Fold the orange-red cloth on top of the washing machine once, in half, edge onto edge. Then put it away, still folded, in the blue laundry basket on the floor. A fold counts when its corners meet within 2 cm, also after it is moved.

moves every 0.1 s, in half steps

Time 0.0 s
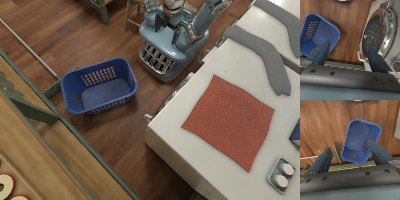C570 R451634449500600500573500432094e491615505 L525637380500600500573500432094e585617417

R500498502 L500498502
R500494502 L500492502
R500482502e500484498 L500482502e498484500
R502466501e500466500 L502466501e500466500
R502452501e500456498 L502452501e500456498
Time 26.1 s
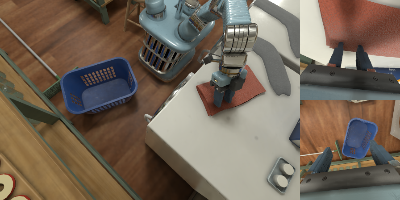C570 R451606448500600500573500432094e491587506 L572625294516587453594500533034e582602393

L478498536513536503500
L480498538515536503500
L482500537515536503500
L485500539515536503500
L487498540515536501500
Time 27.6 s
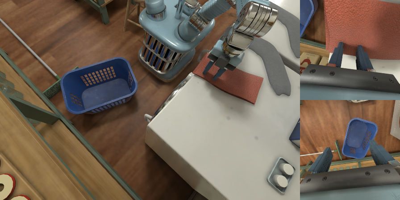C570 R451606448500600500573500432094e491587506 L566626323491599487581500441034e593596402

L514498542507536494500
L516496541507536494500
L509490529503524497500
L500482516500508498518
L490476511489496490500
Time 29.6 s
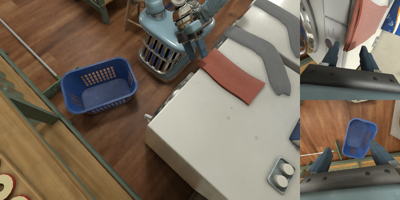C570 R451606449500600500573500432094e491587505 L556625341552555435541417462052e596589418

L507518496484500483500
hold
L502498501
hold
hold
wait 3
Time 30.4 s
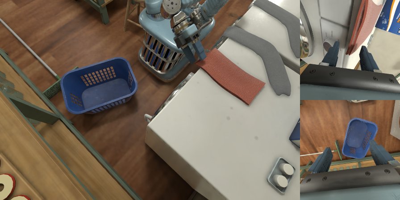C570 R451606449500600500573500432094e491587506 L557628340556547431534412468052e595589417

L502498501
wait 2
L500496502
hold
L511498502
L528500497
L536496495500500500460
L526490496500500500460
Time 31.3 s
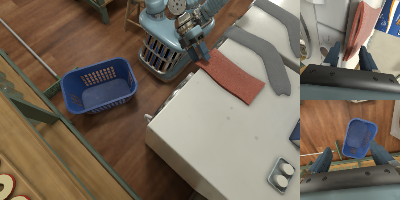C570 R451606449500600500573500432094e491587506 L562628340556547431534412468041e598589419

L514484497500500500460
L506480499500500500466
L502482500
hold
hold
hold
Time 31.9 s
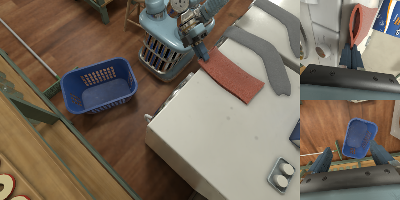C570 R451607449500600500573500432094e491587505 L563625339556546431534412468006e599589420

hold
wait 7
Le496496507
L493482506503500503500
L477452516509500510500
L462424523512500514500
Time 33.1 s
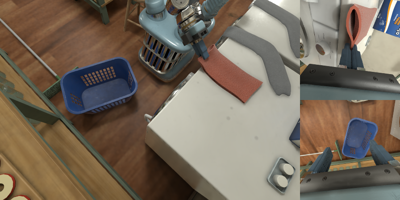C570 R451607449500600500573500432094e491587506 L561621340554550433537414466005e598588421

L452412524511500512500
L448406523509502510500
L443402518506502509500
L436402515504502509500e419502499
L423414514504504509500
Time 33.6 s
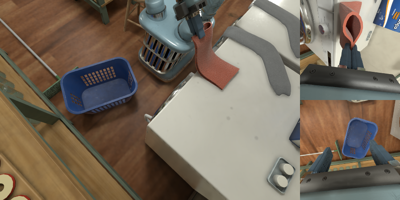C570 R451606449500600500573500432094e491587506 L547598345548561437545421458005e585588420

L413432515501504514500
L410466509500502525500
L415492506496502534500
L427502503493500539500
L435502503491498539500
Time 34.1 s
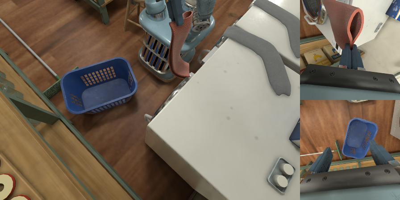C570 R451607449500600500573500432094e491587506 L526590347532569435560432458005e567591419

L436504501491496539500
L435506501493496541500
L429506503497494540500
L419510507505490538500
L412518509513488536500
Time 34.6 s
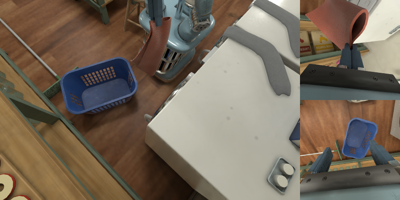C570 R451606449500600500573500432094e491587506 L508593348511575434582456464005e559593419

L408528512519488535500
L413538513521490534500
L417550514522490532500
L419558515522490532500
L419564513524490531500e467538481
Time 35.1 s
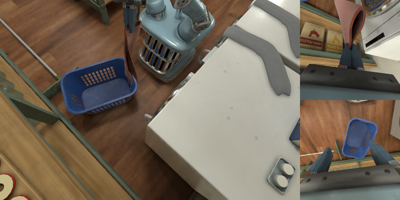C570 R451607449500600500573500432094e491587506 L485604351494586449594487467005e537609413

L419564513524490531500e494516483
L419570513524492531500e521492483
L417576516524492531500
L420580517522490532500
L420582517522490530500
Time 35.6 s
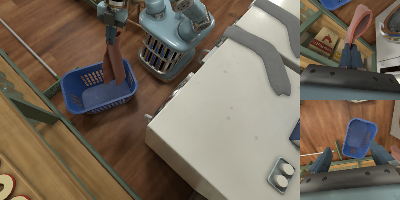C570 R451607449500600500573500432094e491587506 L464624355475591466596518477005e540609409

L420582519519490528500
L420582519517490527500
L421582521514490525500
L423582521511488522500
L425582520509486520500
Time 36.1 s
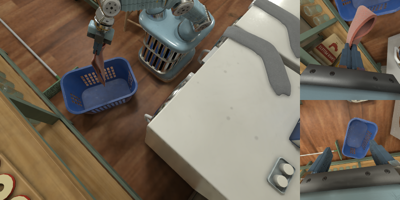C570 R451607449500600500573500432094e491587506 L443646359459588476591540490005e538611406

L423584523509486520500
L425586522508486523500
L429586521505486521500
L431586523505486521500
L433588522505484519500
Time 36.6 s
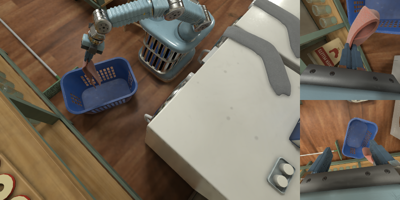C570 R451607449500600500573500432094e491587506 L424668365447581476583555505005e530619407

L433590522503484520500
L435590522502484518500
L437590521502484518500
L438590523500482516500
L442590522497482515500
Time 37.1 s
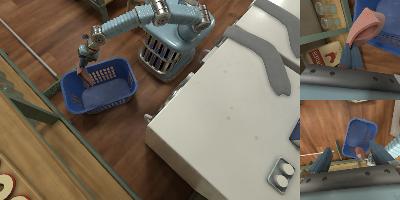C570 R451607449500600500573500432094e491587506 L407693370440574470572566519005e517633412

L442592524497482515500
L453576519497484513500
L474540512
L493506504
hold
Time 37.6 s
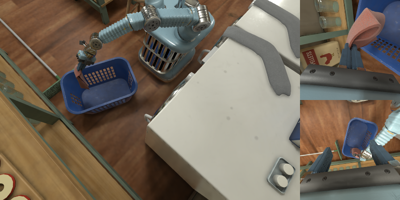C570 R451607449500600500573500432094e491587506 L398708374438569463565572525005e508648420

hold
hold
hold
hold
L504494499500498502500
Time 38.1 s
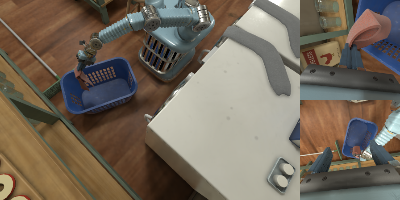C570 R451607449500600500573500432094e491587506 L398708374438569463565572525005e508648420

hold
hold
hold
hold
hold
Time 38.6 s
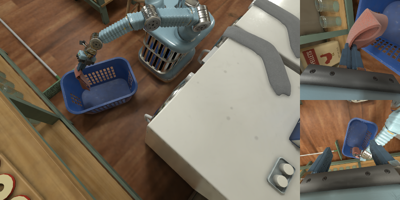C570 R451607449500600500573500432094e491587506 L398708374438569463565572525005e508648420

hold
hold
hold
hold
hold
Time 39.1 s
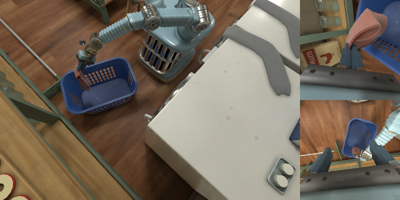C570 R451607449500600500573500432094e491587506 L398708374438569463565572525005e508648420

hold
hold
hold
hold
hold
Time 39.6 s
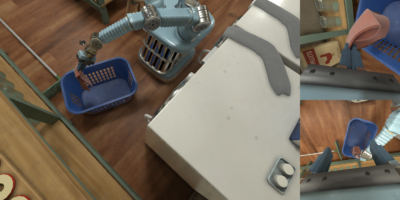C570 R451607449500600500573500432094e491587506 L398708373438569463565572525005e508648420

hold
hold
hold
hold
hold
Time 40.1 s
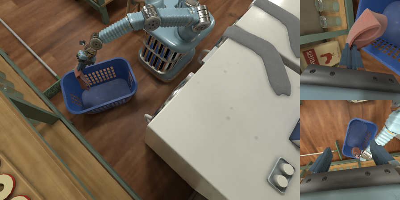C570 R451607449500600500573500432094e491587506 L398708373438569463565572525005e508648420

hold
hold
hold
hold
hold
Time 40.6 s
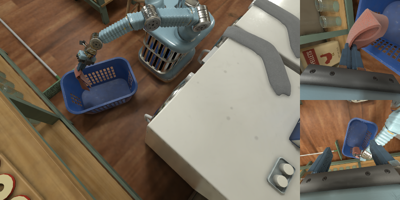C570 R451607449500600500573500432094e491587506 L398708374438569463565572525005e508648420

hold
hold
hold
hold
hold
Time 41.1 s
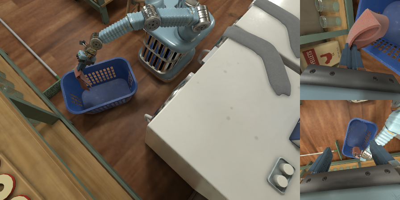C570 R451607449500600500573500432094e491587506 L398708373438569463565572525005e508648420

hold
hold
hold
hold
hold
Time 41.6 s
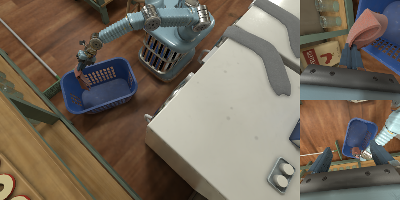C570 R451607449500600500573500432094e491587506 L398708374438569463565572525005e508648420

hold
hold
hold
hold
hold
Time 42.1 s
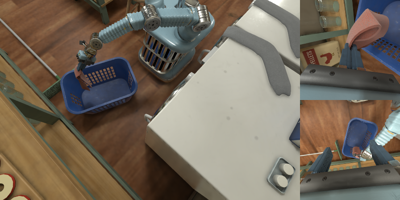C570 R451607449500600500573500432094e491587506 L398708373438569463565572525005e508648420

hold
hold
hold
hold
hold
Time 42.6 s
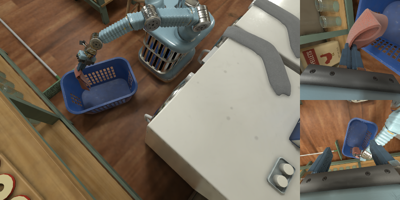C570 R451607449500600500573500432094e491587506 L398708374438569463565572525005e508648420

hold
L502498500
R502504501e499508496 L502504500e501514494
R502514501e499518496 L502514500e501524494
R502526500e499530496 L502524500e501534496
